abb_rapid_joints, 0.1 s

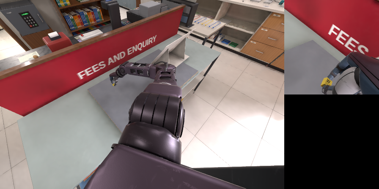R joints -9 65 -2 77 76 -34 7, 428 -503 90, 10 20 -97, 94 -33 3, 5, tips 12 26 105, 13 50 106, 5 37 55, -8 34 50, -18 34 44. Torso joints 715. Base. Head -72 54. Camera 72 -73 676, 18 -55 -81, -95 -30 0
MoveAbsJ [-8.9,64.9,-1.9,77.2,76.2,-34.4,7.1], vmax, fine, tool0;
g_MoveTo 4.7;
Set_thumb [12.2,26.4,104.6];
Set_index [13.0,50.4,105.5];
Set_middle [5.3,37.0,54.6];
Set_ring [-8.0,33.8,49.5];
Set_little [-18.0,34.0,44.4];
Set_torso [714.7];
Set_base [0.0,0.0,0.0];
Set_head [-72.4,54.3];

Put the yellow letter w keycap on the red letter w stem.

MoveAbsJ [-21.6,67.2,5.8,80.3,82.6,-31.3,3.3], vmax, fine, tool0;
g_MoveTo 0.0;
Set_thumb [13.6,35.2,102.1];
Set_index [14.9,42.3,102.5];
Set_middle [5.2,37.0,54.4];
Set_ring [-8.0,34.3,49.2];
Set_little [-17.7,33.5,44.6];
Set_base [0.0,-0.1,0.0];
